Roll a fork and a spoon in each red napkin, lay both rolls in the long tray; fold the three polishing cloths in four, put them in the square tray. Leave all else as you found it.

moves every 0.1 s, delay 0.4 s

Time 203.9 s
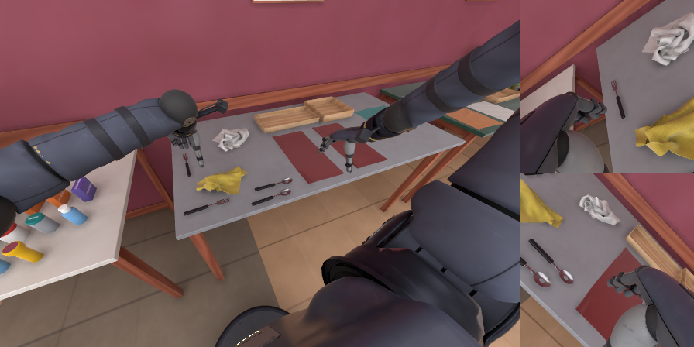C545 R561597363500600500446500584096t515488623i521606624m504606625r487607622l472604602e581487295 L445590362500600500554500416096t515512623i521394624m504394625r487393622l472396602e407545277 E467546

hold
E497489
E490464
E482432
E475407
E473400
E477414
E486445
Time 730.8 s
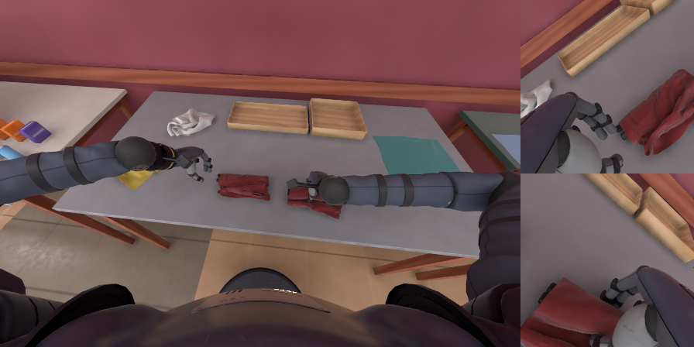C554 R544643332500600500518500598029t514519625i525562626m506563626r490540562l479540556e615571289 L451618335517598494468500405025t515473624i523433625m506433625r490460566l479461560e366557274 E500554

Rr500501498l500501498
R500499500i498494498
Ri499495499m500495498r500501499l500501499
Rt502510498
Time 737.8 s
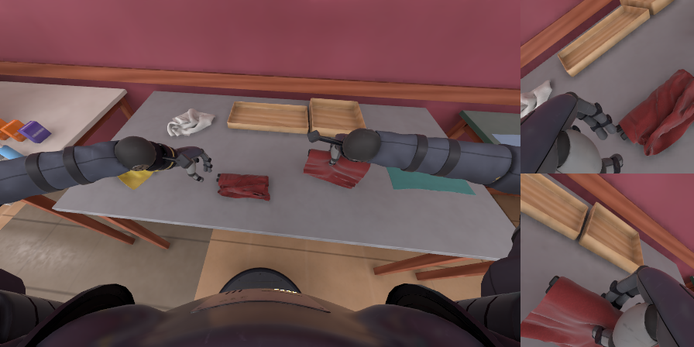C554 R560614349504599509536490593013t515529624i524557625m506558626r490543556l478542551e621557285 L451618335517598494468500405025t515473624i523433625m506433625r490460566l479461560e366557274 E500554

R503498503501501500500
hold
hold
hold
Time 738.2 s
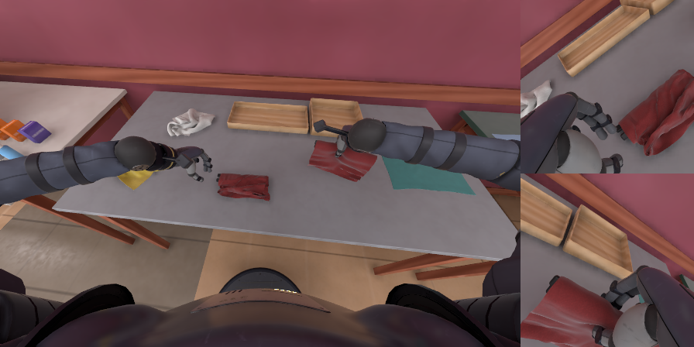C554 R566611355506599512540486591013t515529624i524557625m506558626r490543556l478542551e622556284 L451618335517598494468500405025t515473624i523433625m506433625r490460566l479461560e366557274 E500554

hold
hold
hold
hold
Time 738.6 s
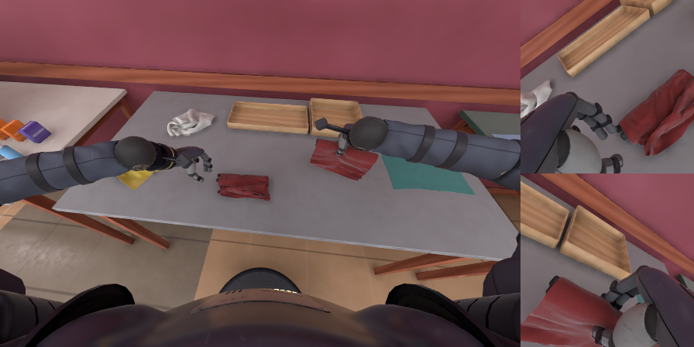C554 R566610356506599513541486590013t515529624i524557625m506558626r490543556l478542551e622556284 L451618335517598494468500405025t515473624i523433625m506433625r490460566l479461560e366557274 E500554

B500500501
B501500504
B503500507
B503500509
B504500511
B505500513
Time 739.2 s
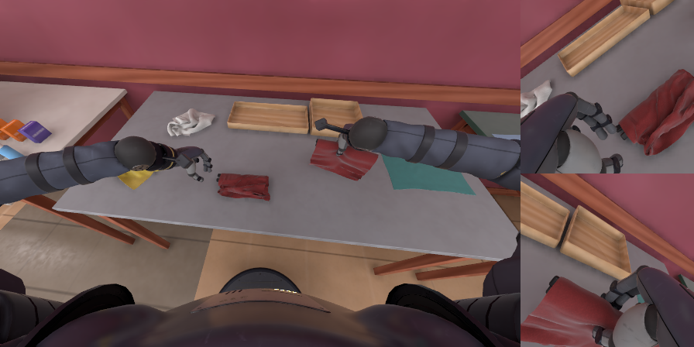C554 R566610356506599513541486590013t515529624i524557625m506558626r490543556l478542551e622556284 L451618335517598494468500405025t515473624i523433625m506433625r490460566l479461560e366557274 E500554

B505500514
B505500515
B505500516
B506500516
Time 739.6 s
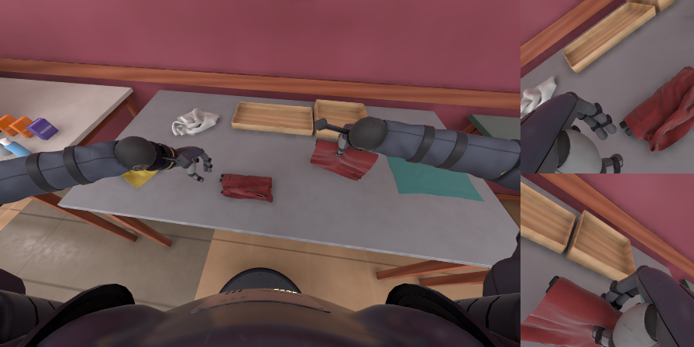C554 R566610356506599513541486590013t515529624i524557625m506558626r490543556l478542551e622556283 L451618335517598494468500405025t515473624i523433625m506433625r490460566l479461560e366557274 E500554

B506500516
B506500516
B505500516
B505500514
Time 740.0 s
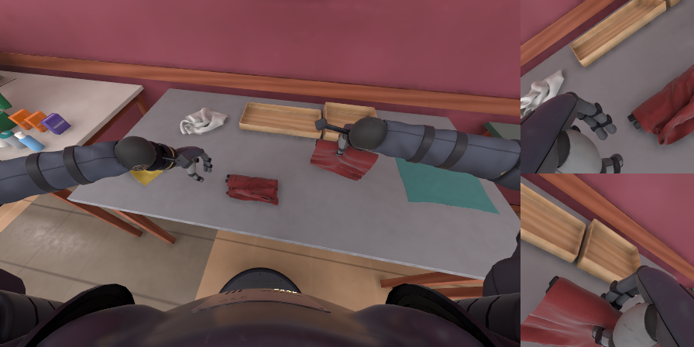C554 R566610356506599513541486590013t515529624i524557625m506558626r490543556l478542551e622556283 L451618335517598494468500405025t515473624i523433625m506433625r490460566l479461560e366557274 E500554

B505500512
B504500510
B503500509
B502500507
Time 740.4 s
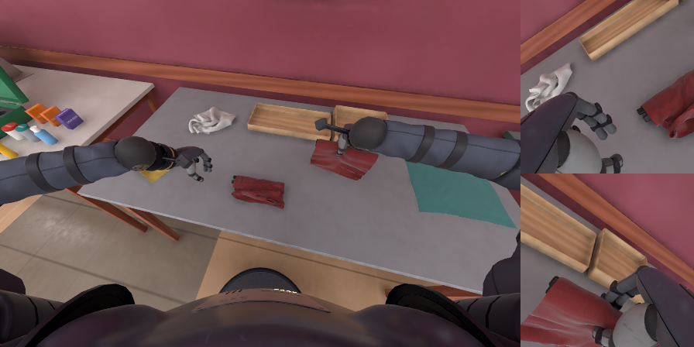C554 R566611356506599513541486590013t515529624i524557625m506558626r490543556l478542551e622556283 L451618335517598494468500405025t515473624i523433625m506433625r490460566l479461560e366557274 E500554

hold
B500500501
B501500502
B502500504
